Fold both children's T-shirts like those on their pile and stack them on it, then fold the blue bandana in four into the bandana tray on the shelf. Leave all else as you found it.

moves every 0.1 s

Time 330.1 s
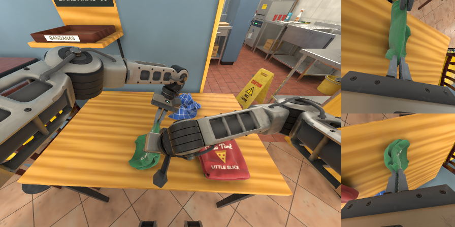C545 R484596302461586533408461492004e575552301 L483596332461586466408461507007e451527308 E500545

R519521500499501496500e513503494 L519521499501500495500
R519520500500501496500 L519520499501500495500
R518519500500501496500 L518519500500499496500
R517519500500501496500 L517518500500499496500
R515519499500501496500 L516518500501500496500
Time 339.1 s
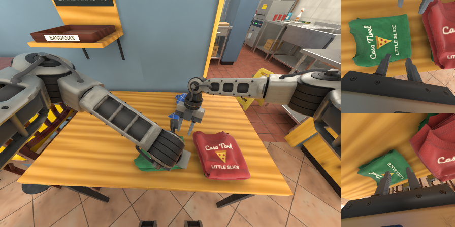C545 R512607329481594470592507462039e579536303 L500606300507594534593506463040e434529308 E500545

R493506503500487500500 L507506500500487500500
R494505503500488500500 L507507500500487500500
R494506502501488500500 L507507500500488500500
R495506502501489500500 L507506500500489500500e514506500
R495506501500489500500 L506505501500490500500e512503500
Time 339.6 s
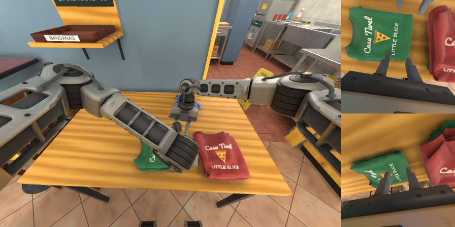C545 R509610330488594467598507483039e571538306 L504610300499594534599507485040e441534309 E500545

R495505501500490500500 L505505501500490500500
R495506501500491500500 L505506501500491500500
R495505501500492500500 L505505501500492500500
R496505500500493500500 L504504501500493500500
R498503500500496500500 L502502501500495500500
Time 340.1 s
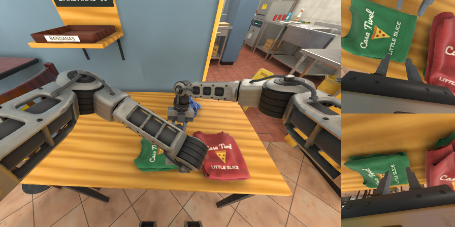C545 R506613330493593465600507499039e565540307 L506613301493594534600507501040e446537308 E500545

hold
hold
hold
R501505500 L501506501
R504511499 L502512501
R506516498 L503515501
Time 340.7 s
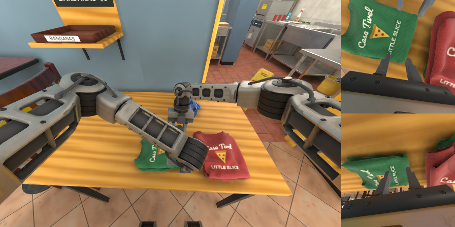C545 R507616330493593465600507499039e564542306 L507616301493594534600507502040e447539308 E500545

R506517498 L504515501
R505517498 L503516500
R504516499 L503516500
R503515500 L502515500
R502513500 L501513500
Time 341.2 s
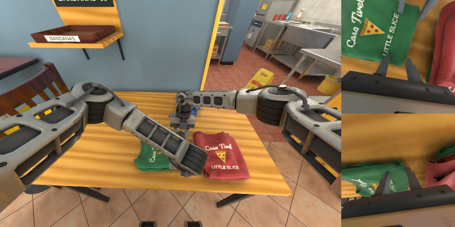C545 R509624329493593465600507499039e565546305 L508624301493594534600507502040e450545307 E500545

R500511499 L501511500
R500509500 L500510500
R500506501 L500507500
R500505500 L500505500
L500503500
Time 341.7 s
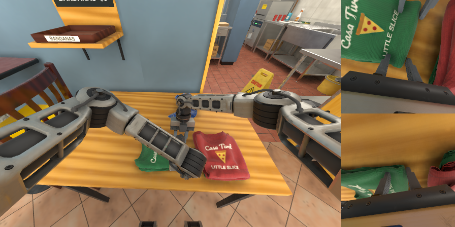C545 R509628330493593465600507499039e564549305 L508628301493594534600507502040e450548306 E500545

hold
hold
R499502500500499499493 L499501500500500500495
R499502500500499499490 L498501500500500500490
R499502500
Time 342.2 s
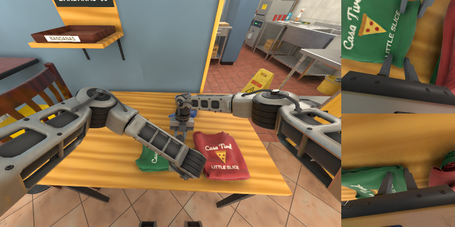C545 R509628330493594465600507500030e563549305 L508628301493594534600507502030e450548306 E500545

R499503500500501500493 L499501500500500500492
L498501500
R500502500500500499496 L498501500500500499496
R499502500 L498501500
R499503500500500499493 L497501501500500500494
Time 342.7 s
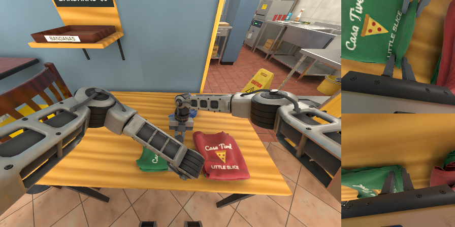C545 R508628330493594466600507499014e562549305 L507628301494594534600506501014e449547306 E500545

R499503500500500500500
R499503499500500500496 L498502501499500500495
R499502499 L497502500
R499502500500500499494 L497502500500500500497
R499503500500500500494 L497502501
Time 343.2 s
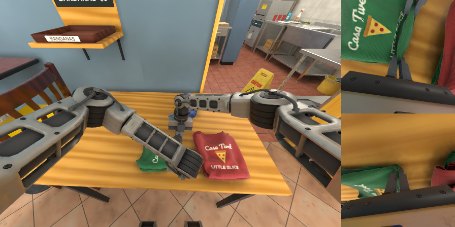C545 R507628330493594466600507499008e562549306 L506628301494594534600506501007e448547306 E500545

R498503499500500500500 L497502501
R498503499 L497503501
R498503499 L497503501
hold
R499503499
L498503500
hold
R499502499 L498502500
